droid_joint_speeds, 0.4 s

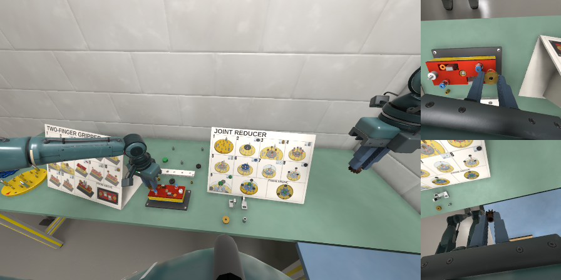R joints 106 73 -88 111 -79 104 -140, 391 -349 327, 0 -1 -100, 0 -100 1, 13. L joints 90 56 -112 105 83 -69 -145, 430 278 98, 0 1 -100, 27 96 1, 26. Torso joints 453. Base. Head 5 38. Camera 115 8 594, 78 7 -62, 9 -100 0

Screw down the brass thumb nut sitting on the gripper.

[0.00, 0.00, 0.00, 0.00, 0.00, 0.00, 0.00, 1.00, 0.00, 0.00, 0.00, -0.01, 0.01, 0.00, 0.02, 0.63, 0.000, 0.000, 0.000, 0.000, 0.00, 0.00]
